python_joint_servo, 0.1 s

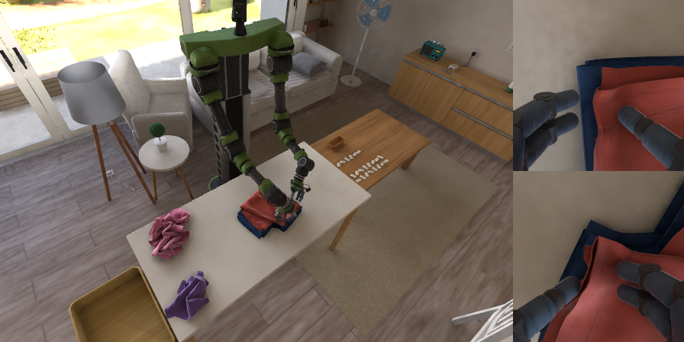R joints -8 33 57 33 -64 126, 696 -96 845, 0 5 -100, -59 -81 -4, 31, tips 0 -25 145, 12 24 146, -12 24 146. L joints -10 14 82 43 -65 103, 623 36 839, 27 -8 -96, 25 -96 15, 35, tips 0 27 145, 12 -26 146, -12 -25 146. Torso joints 656. Base. Camera 1282 -689 2140, -56 36 -75, 50 87 5
right.servo_j([-0.135, 0.573, 1.002, 0.576, -1.110, 2.207])
right.gripper.move(0.031)
right.move_thumb(0.000, -0.025, 0.145)
right.move_index(0.012, 0.024, 0.146)
right.move_middle(-0.012, 0.024, 0.146)
left.servo_j([-0.170, 0.236, 1.433, 0.744, -1.142, 1.794])
left.gripper.move(0.035)
left.move_thumb(0.000, 0.027, 0.145)
left.move_index(0.012, -0.026, 0.146)
left.move_middle(-0.012, -0.025, 0.146)
torso.move(0.656)
base.move(0.000, 0.000, 0.000)

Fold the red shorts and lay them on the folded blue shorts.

right.servo_j([-0.137, 0.584, 0.991, 0.575, -1.109, 2.209])
right.gripper.move(0.032)
right.move_thumb(0.000, -0.026, 0.145)
right.move_index(0.012, 0.025, 0.147)
right.move_middle(-0.012, 0.025, 0.147)
left.servo_j([-0.164, 0.231, 1.446, 0.744, -1.152, 1.795])
left.move_thumb(0.000, 0.026, 0.145)
left.move_index(0.012, -0.025, 0.146)
